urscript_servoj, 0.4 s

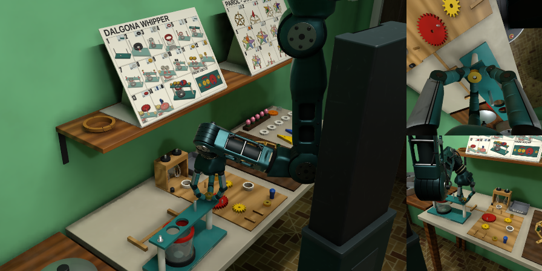R joints -39 -13 121 -41 -101 -103, 297 84 943, 1 1 -100, -66 75 0, 23, tips 0 -19 152, 16 9 153, -18 11 153. Torso joints 832. Base. Camera -524 797 1698, 68 -57 -45, -64 -77 0
servoj([-0.6746, -0.2348, 2.1182, -0.7128, -1.7674, -1.8005])
rq_move(216)
set_thumb([0.000, -0.019, 0.152])
set_index([0.016, 0.009, 0.153])
set_middle([-0.018, 0.011, 0.153])
set_torso([0.832])
set_base([0.000, 0.000, 0.0000])

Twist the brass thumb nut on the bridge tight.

servoj([-0.6749, -0.2327, 2.1162, -0.7135, -1.7697, -1.7983])
rq_move(204)
set_thumb([0.000, -0.023, 0.152])
set_index([0.020, 0.011, 0.153])
set_middle([-0.022, 0.012, 0.153])
